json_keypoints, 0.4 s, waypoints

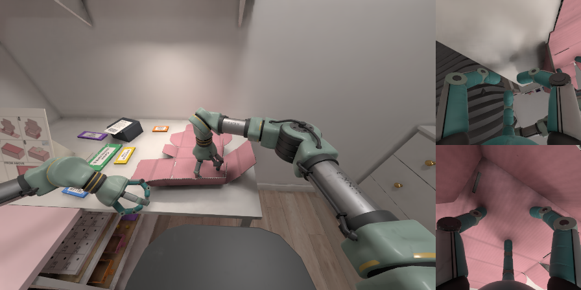R 514 75 18, 0 1 -100, -7 100 1, 83, tips 0 -50 147, 44 24 147, -42 24 147. L 345 264 28, 5 -67 -74, 100 7 0, 32, tips 0 24 133, 21 -12 132, -21 -12 132. Base. Camera 106 6 518, 75 3 -66, 5 -100 0
{"right": {"points": [513.7, 73.6, 137.5, 517.5, 23.4, 17.0, 510.3, 126.3, 18.0], "thumb": [0.0, -50.2, 146.9], "index": [43.5, 24.3, 146.6], "middle": [-42.3, 24.1, 146.8]}, "left": {"points": [339.0, 344.2, 117.1, 370.5, 265.7, 28.1, 318.8, 262.1, 28.1], "thumb": [0.0, 24.1, 132.7], "index": [20.6, -11.9, 132.3], "middle": [-20.7, -11.9, 132.2]}, "base": [0.0, 0.0, 0.000]}

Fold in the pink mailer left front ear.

{"right": {"points": [513.6, 74.7, 127.5, 517.2, 21.1, 7.5, 509.6, 128.2, 7.4], "thumb": [0.0, -49.6, 147.2], "index": [43.5, 27.8, 147.6], "middle": [-46.3, 28.1, 147.8]}, "left": {"points": [377.1, 347.1, 113.3, 408.8, 269.1, 24.0, 357.1, 265.3, 24.0], "thumb": [0.0, 24.2, 132.3], "index": [20.9, -12.1, 132.3], "middle": [-20.6, -12.0, 132.1]}}
